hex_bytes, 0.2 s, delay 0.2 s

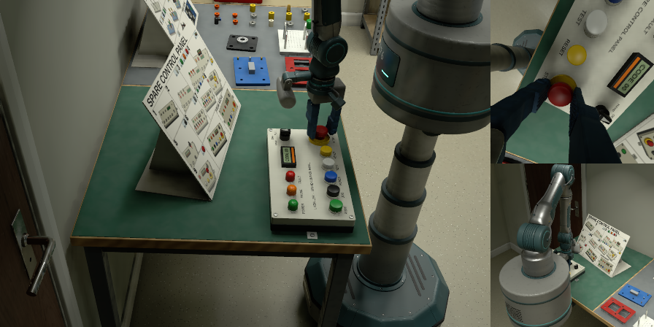R 213 838 1143, 0 100 0, -97 0 -26, 38. Base. Camera 911, 3 64 77, 100 -4 0

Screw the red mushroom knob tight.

7F580080080180181EFE3800800800
